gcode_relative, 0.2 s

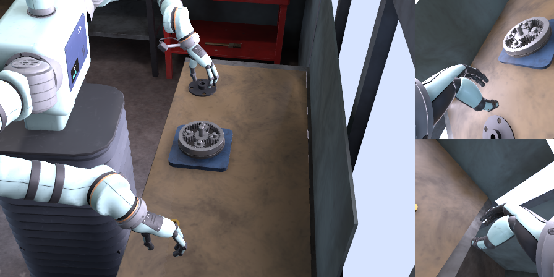R 365 -475 990, 0 0 -100, 99 -11 0, 41, tips 13 12 104, 20 66 105, 5 66 106. L 408 161 963, 0 0 -100, -88 48 0, 44, tips 13 -11 104, 20 -68 105, 5 -67 105. Camera 484 -1050 1822, -4 74 -67, 100 5 0

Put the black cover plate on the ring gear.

T1 G91 G1 X-0.1 Y0.4 Z0.2 A0.0 B0.0 C0.0 S41.1
T2 G91 G1 X-2.5 Y44.8 Z-13.6 A-0.3 B0.0 C4.4 S44.4
